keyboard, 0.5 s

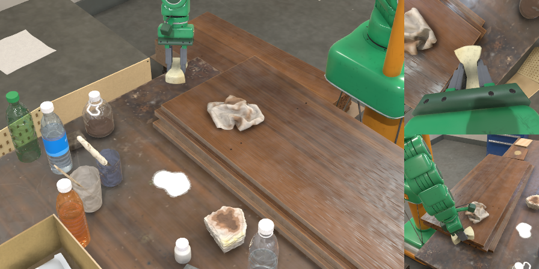R -88 1023 1375, -2 94 -33, -100 0 7, 28. Camera 1138, -1 68 73, 100 2 0

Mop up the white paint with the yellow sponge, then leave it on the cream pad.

> a22 r8 s96 e10 x6
